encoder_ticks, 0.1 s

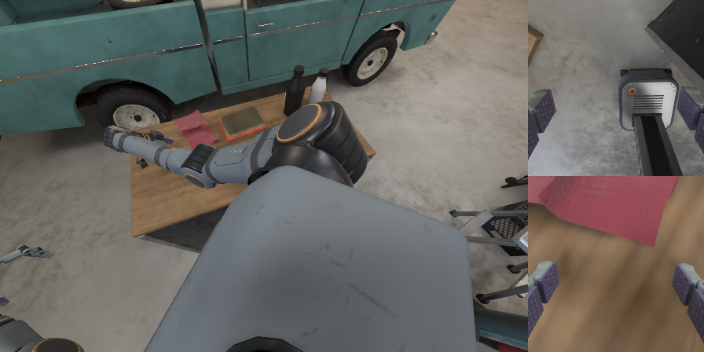R joints 46 -2 42 -37 -98 105, 595 -324 29, -15 -57 -81, -97 26 0, 100. L joints 50 0 55 0 -104 0, 641 216 97, 0 0 -100, 0 -100 0, 106. Torso joints 921. Camera 84 -59 636, 19 -43 -88, -91 -42 0
2571,2021,2523,1633,936,3241,100,2617,2048,2669,2047,859,2047,106,921

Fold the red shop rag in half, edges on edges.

2560,2049,2570,1687,922,3220,93,2617,2047,2669,2046,859,2048,106,921
